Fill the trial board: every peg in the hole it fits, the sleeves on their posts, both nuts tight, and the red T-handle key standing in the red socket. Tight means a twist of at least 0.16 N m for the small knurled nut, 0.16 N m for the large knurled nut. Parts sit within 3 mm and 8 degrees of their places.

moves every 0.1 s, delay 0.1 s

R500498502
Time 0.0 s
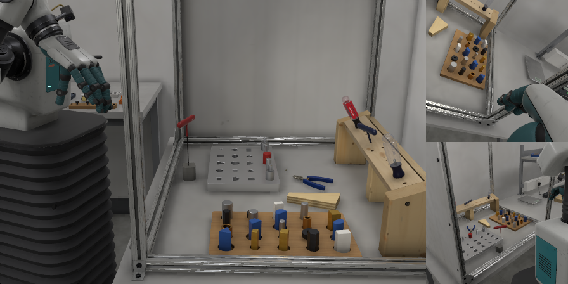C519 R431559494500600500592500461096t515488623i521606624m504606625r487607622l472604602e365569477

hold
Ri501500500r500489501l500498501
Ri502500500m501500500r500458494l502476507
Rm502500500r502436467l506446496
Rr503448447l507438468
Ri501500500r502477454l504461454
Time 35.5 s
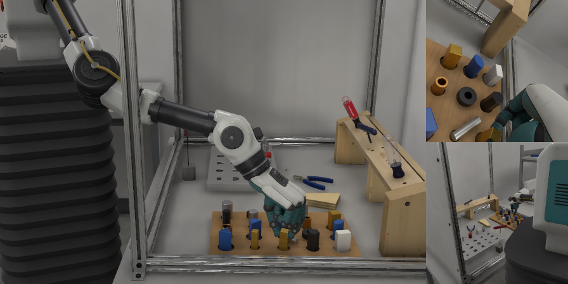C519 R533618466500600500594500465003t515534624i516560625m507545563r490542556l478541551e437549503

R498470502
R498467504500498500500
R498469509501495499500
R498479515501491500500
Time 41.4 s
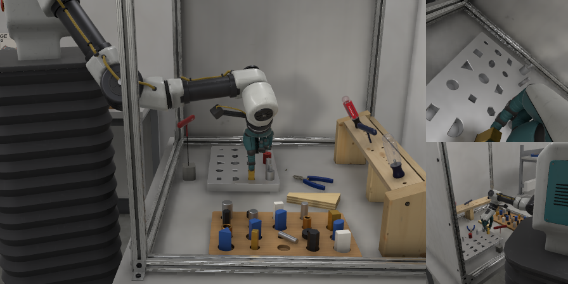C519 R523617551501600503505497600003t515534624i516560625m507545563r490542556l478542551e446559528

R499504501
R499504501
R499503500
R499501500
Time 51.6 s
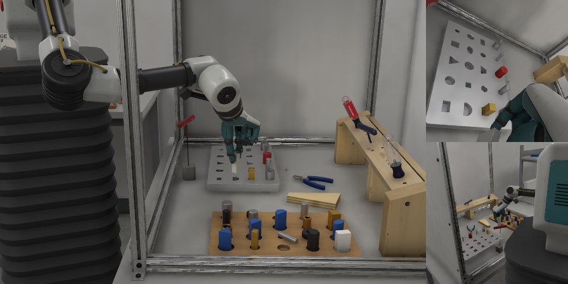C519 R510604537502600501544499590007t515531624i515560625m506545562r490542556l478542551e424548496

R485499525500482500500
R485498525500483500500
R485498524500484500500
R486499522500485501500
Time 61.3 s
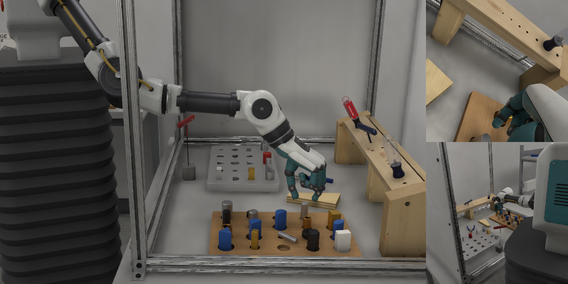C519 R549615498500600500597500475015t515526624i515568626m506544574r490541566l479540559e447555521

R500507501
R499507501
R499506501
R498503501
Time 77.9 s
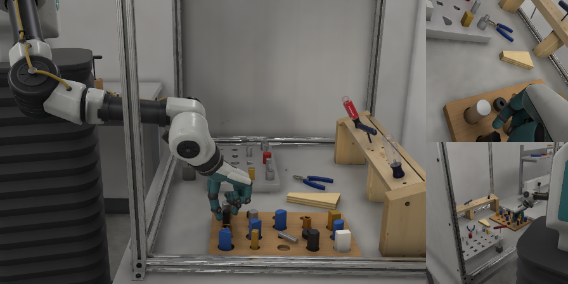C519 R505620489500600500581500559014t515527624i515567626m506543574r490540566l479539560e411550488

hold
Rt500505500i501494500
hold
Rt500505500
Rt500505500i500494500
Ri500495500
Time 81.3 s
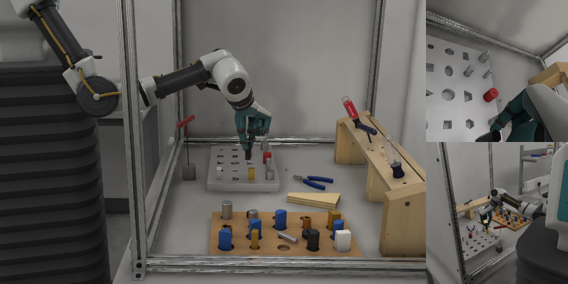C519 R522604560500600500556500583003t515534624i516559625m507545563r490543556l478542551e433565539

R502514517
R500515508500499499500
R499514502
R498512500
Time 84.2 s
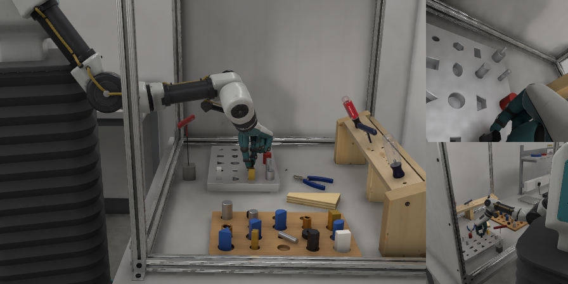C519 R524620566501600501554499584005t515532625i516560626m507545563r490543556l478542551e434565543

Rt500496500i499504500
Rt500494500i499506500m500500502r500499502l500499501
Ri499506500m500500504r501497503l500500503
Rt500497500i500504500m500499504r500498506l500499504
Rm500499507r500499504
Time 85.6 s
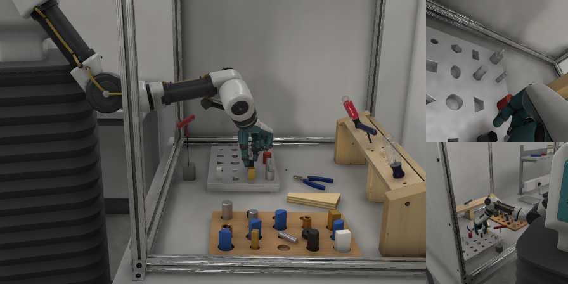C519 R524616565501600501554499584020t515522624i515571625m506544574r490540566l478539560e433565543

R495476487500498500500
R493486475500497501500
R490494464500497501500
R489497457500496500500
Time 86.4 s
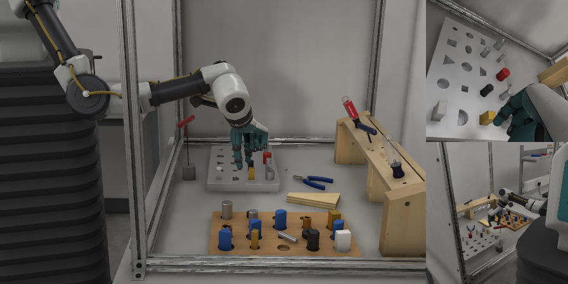C519 R516610535501600501546499589021t515522624i515571625m507544574r490540566l479539560e428561516

R486498453500495501500
R486498452500495500500
R486498452500496500500
R487497455500496500500
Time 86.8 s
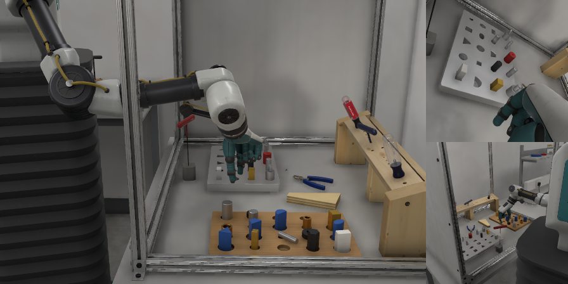C519 R510610515500600501540499592021t515522624i515571625m507544574r490540566l479539560e425554501

R488499459499496501500
R490502466499496501500
R493506477
R497510489500499500500
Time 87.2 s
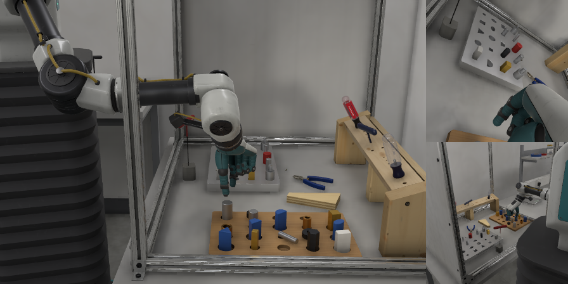C519 R506611500500600500535500594021t515522624i515571625m507544574r490540566l479539560e425549495

R498509498
R499504502
hold
R499498501
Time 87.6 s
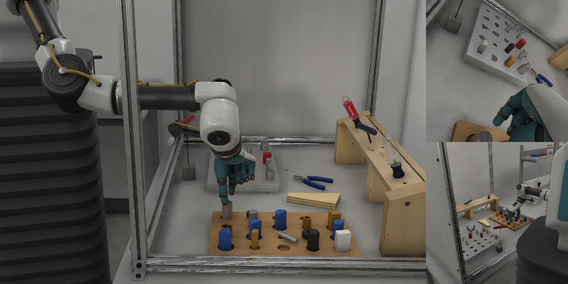C519 R506614500499600500534500594021t515522624i515571625m507544574r490540566l479539560e426550496

hold
R498500501
R497503501499500499500
R497506501
R498507501
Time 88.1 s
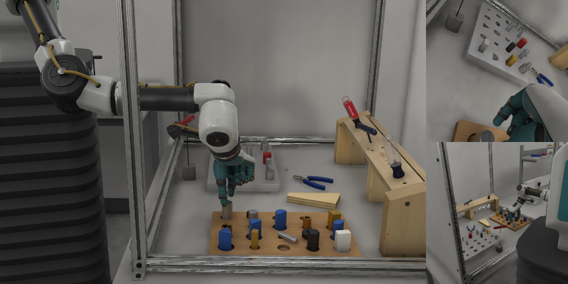C519 R505616499500600500535500594021t515522624i515571625m507544574r490540566l479539560e425550496

R499508502
R499508502
R499505501
hold
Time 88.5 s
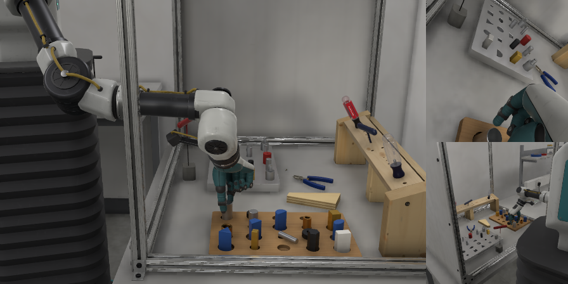C519 R505619500500600500534500594021t515522624i515571625m507544574r490540566l479539560e426551498

hold
R499498501
hold
Rt501506500i500495500
hold
Rt500506500i500495500
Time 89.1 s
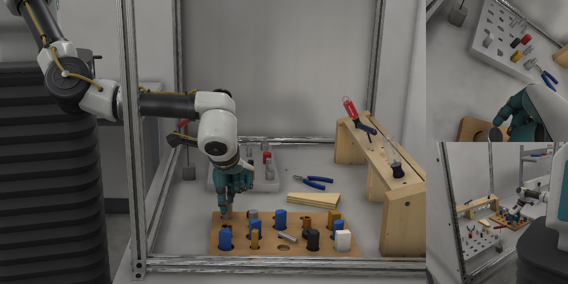C519 R505620500500600500534500594015t515526624i515568626m507544574r490540566l479539560e426551498

Rt500505500i500495500
Rt500504500i500495500
Rt500499500i500495500
Rt500503499i500496499
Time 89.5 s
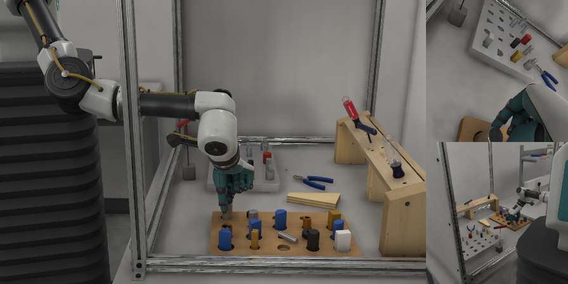C519 R505620500500600500534500594011t515528625i515564626m507544574r490540566l479539560e426551498

Rt500510497i501490497m500500498r500500498l500500498
Rt501518495i502485495m500500497r500500497l501500497
Rt502518494i503484494
Rt502519494i503484494m500500497r500500497l501501497
Rt502518495m500500497r500500497
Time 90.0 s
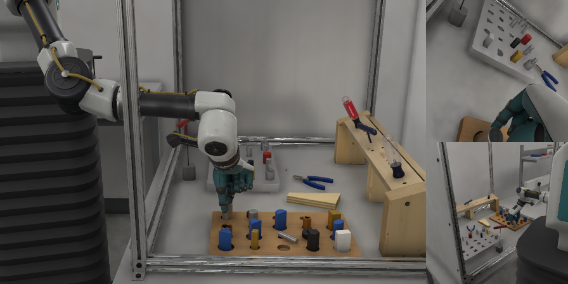C519 R505620500500600500535500594009t515530624i515563625m507544572r490540563l479539557e426551498

Rm500500497l500500498
Rm500500497r500500497l500500498
hold
R499494501m500500497r500501497l500501498
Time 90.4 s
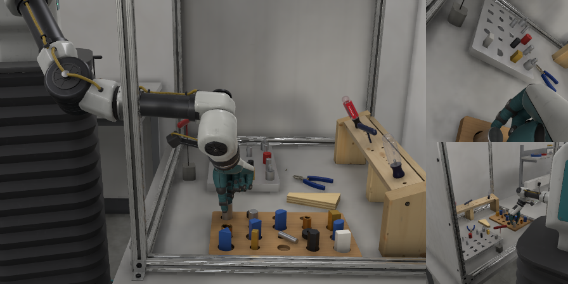C519 R505620500500600500535500594009t515530624i516563625m507544568r490540559l479540554e426551498

R499487501
R499478500m500500497l500501498
R499469500m500500497r500501498
R499467505500499500500
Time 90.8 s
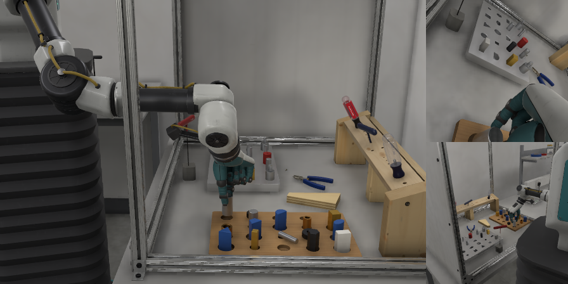C519 R506612500500600499534500594009t515530624i516563625m507544564r490541557l478541552e424549494

R500470514500497500500
R501479525500495500500m500501499r499502499l500501499
R502488535500493500500
R503496543501492500500
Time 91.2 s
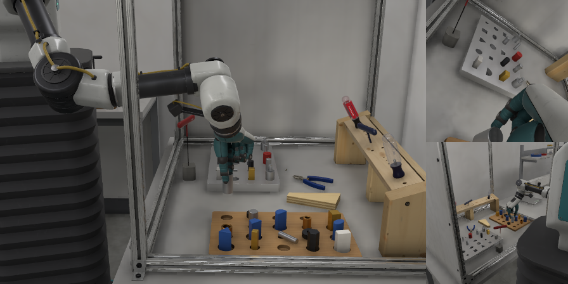C519 R506604509501600499528500596009t515530624i516563625m507545563r490543556l478542551e424550494

R503498549501491500500
R504498552500490500500
R504497552500489500500
R504497552500489500500
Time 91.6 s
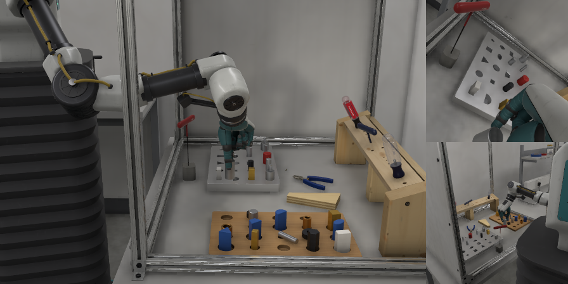C519 R508604529501600500514500599009t515530624i516563625m507545562r490543555l478542551e429557509

R503497552500490500500
R503498552500490500500
R503498551500490500500
R503498552500489500500
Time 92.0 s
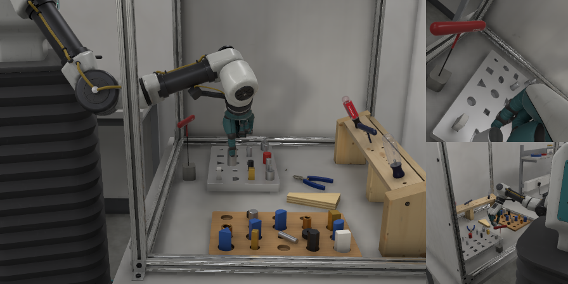C519 R510604551500600500499500600009t515530624i516563625m507545562r490543555l478542551e435561527

R502498552500489500500
R502498551500490500500
R501498547500491500500
R501500541500492499500
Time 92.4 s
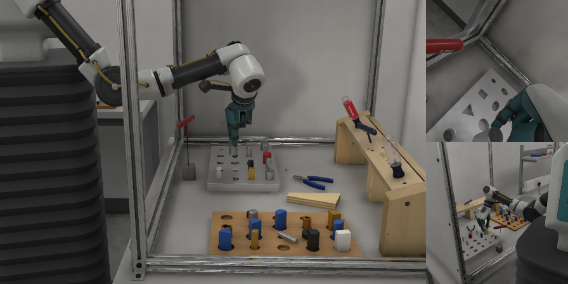C519 R512604572500600501484499599009t515530624i516563625m507545562r490543555l478542551e441560546

R501506532500493499500
R500512520500496500500
R500515509
R499514503
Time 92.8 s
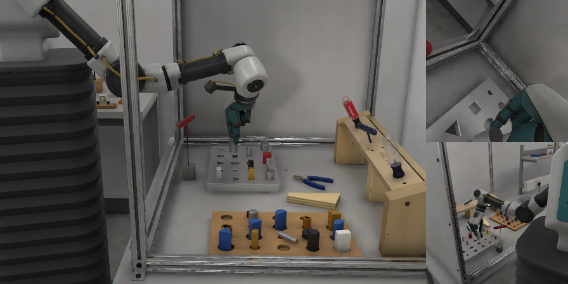C519 R513609581500600500478500598009t515530624i516563625m507545562r490543555l478542551e443557554

R499513500500500499500
R498509500t503517495
hold
hold
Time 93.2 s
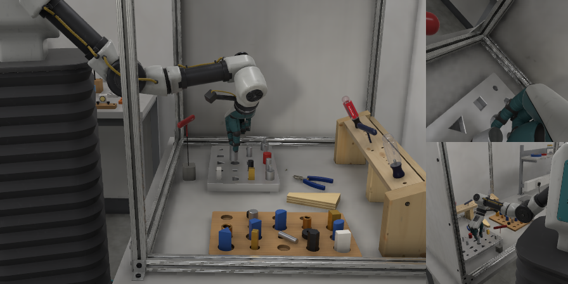C519 R513613581500600500478500598009t516530624i516563625m507545562r490543555l478542551e443557554

hold
R500500500
R501501500
R501501499499500499500
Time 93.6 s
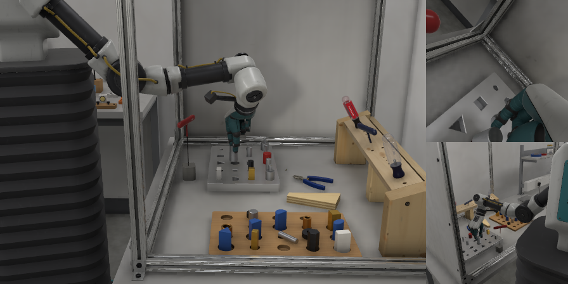C519 R513614581500600500478500598009t516530624i516563625m507545562r490543555l478542551e444557554

R501501499
R500501500
R499501501
R499502501
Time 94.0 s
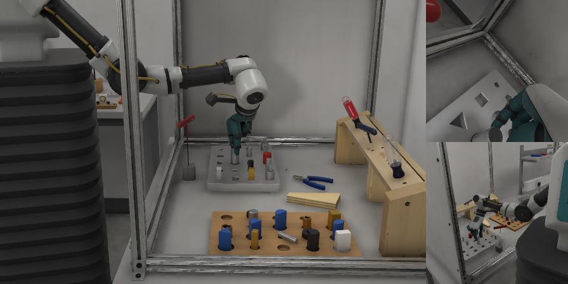C519 R514616580501600500478501598009t516530624i516563625m507545562r490543555l478542551e444556554

R499504501
R499504500
R499504500
R499505500
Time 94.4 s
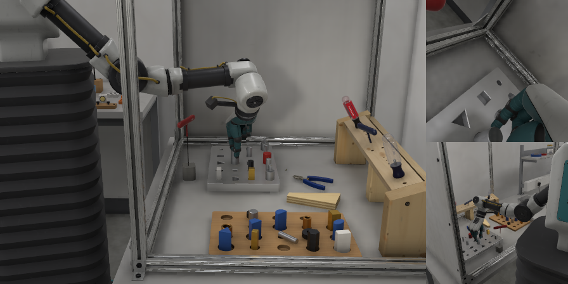C519 R514618580501600500478501598009t516530624i516563625m507545562r490543555l478542551e444556554

R499504501
R499502501
hold
hold
Rt501513496i501488496
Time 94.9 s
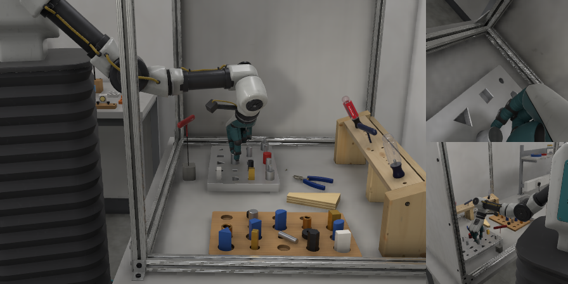C519 R514620580501600500478501598009t516530624i516563625m507545562r490543555l478542551e445555554

Rt500505499i500496499
Rt500499500i500501500
Rt500497500i501503500
Rt500495500i501505500
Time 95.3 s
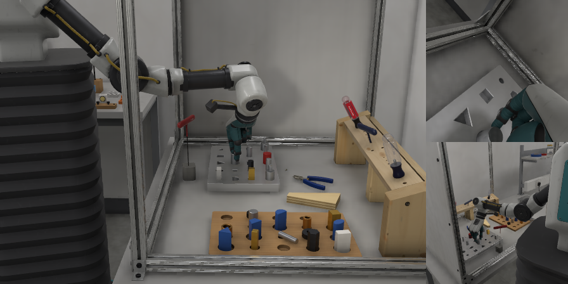C519 R514620580501600500478501598012t516528624i516565625m507545562r490543555l478542551e445555554

Rt500493500i500506500m500499505r500498504l500498503
Rt499495500m500498507l500499503
Rt499498500i499502500m499499508r500498507l501498506
Rm499500506r500500504l501499503
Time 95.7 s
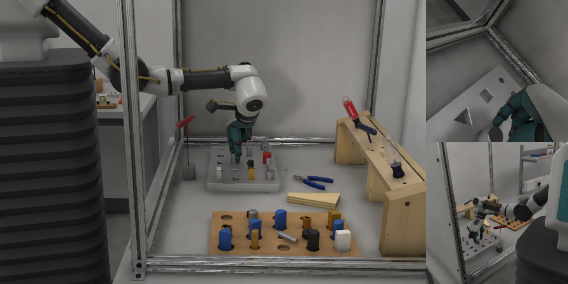C519 R514620580501600500478501598020t515522624i516571625m507544569r490541560l478541554e445556554

Rm500500505r500500503l501498504
Rm500500502r500500502l501499503
Rm500500502r500500502
Rr500500502l500500502
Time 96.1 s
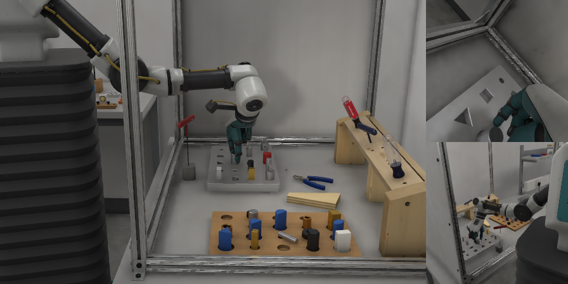C519 R514620580501600500478501598019t515523624i515571625m506543573r490541564l479539559e445556554

Rt500501500r500499502
R499492501t500506499i500495499m500500499r500499501
R499484500t500501500i500501500m500500501r500499501
R499476498500501500500i500499500
R499472494500503500500m500500501
